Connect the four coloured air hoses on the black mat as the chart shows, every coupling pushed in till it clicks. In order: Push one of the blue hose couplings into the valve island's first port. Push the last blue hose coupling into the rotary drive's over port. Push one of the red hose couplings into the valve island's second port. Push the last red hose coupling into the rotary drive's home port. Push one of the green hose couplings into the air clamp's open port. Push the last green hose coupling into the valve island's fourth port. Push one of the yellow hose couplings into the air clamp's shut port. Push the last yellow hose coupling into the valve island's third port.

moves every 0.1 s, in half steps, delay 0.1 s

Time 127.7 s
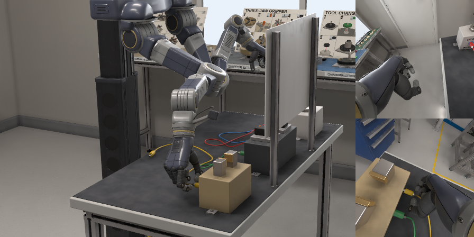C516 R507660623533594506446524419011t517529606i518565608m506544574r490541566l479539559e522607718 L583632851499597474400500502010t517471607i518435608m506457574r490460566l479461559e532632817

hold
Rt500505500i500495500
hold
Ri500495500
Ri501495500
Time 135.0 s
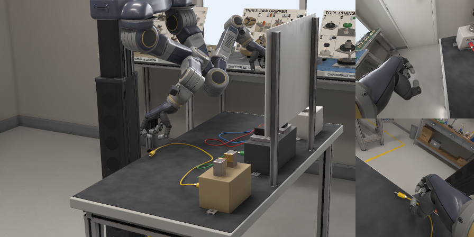C516 R476659722492596475405500531010t518529606i517565608m506543574r490540566l478539559e512608805 L583632851500597474400501503010t517471607i518435608m506457574r490460566l479461559e532632817

hold
R497502499 L497498499
L497498497
hold
hold
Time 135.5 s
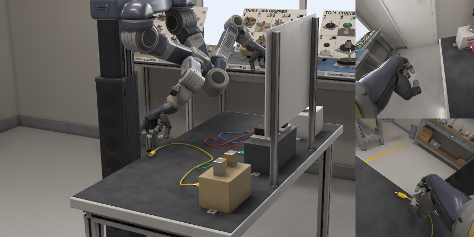C516 R476659722492597475405500531010t518529606i517565608m506543574r490540566l478539559e512609805 L583631850500597474400501503010t517471607i518435608m506457574r490460566l479461559e531632817

hold
R491514478500496500500
R486530458501494502500
R488542464
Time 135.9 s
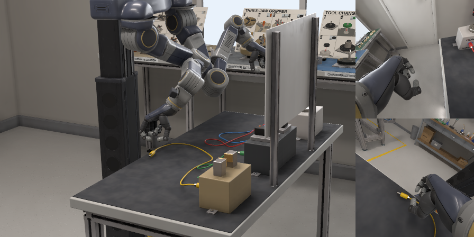C516 R475661719492596475404500529010t518529606i517565608m506543574r490540566l478539559e512610803 L583632850500597474400501503010t517471607i518435608m506457574r490460566l479461559e531632817

R494544479500498500500
R495536493
R497526499
R498514501
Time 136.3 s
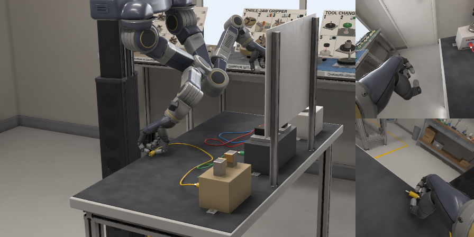C516 R474670715492597475404499528010t518529606i517565608m506543574r490540566l478539559e513615798 L583631850500597474400501503010t517471607i518435608m506457574r490460566l479461559e531632817

hold
Rt499499501
L497498499
Rt499503501i500496501
Rt500504501
